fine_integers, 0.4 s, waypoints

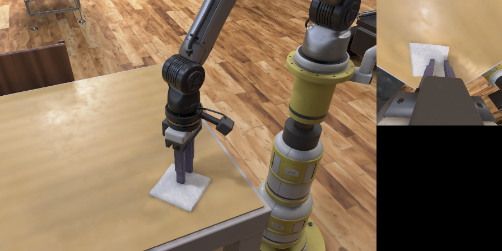R 433 -216 785, 0 0 -100, -100 8 0, 24. Camera 891 -15 1312, -72 -30 -62, -38 92 -1
43285,-21587,78488,-21235,23122,-68,2442

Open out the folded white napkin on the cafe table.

37002,-26415,78289,-25823,17897,70,2450
